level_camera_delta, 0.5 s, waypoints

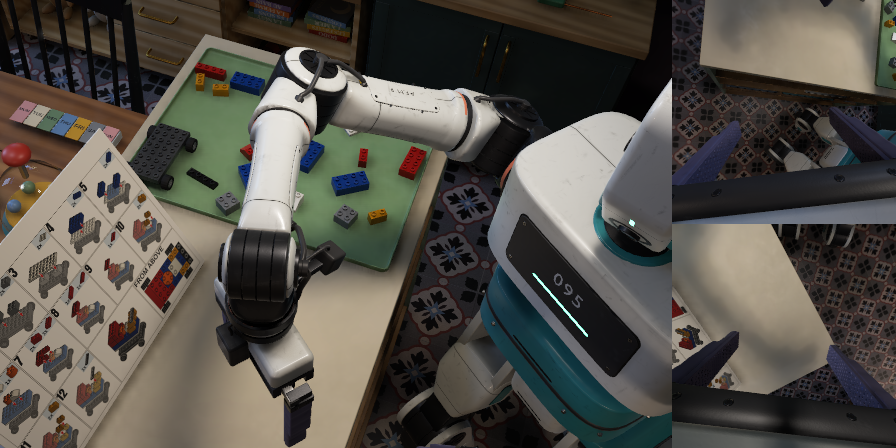R -37 832 367, 0 100 0, 52 0 -85, 128. L 146 871 230, -20 91 37, 9 -36 93, 128. Base. Camera 1110, 4 81 59, 100 -5 0

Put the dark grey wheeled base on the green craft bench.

R500500500 L499499508491503498500 B499500500
